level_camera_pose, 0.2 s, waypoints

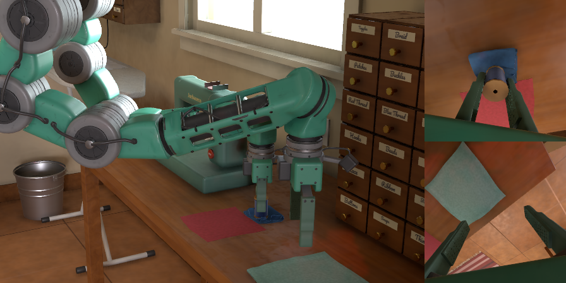R 161 489 1075, 0 100 0, 3 0 -100, 104. L 122 634 1498, 1 100 0, -2 0 -100, 34. Base. Camera 659, 0 29 96, 100 0 0
R540622519500600500503500400104 L531658625501600500498500400034 B500500500

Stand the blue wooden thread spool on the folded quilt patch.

L530658625501600500498500400054
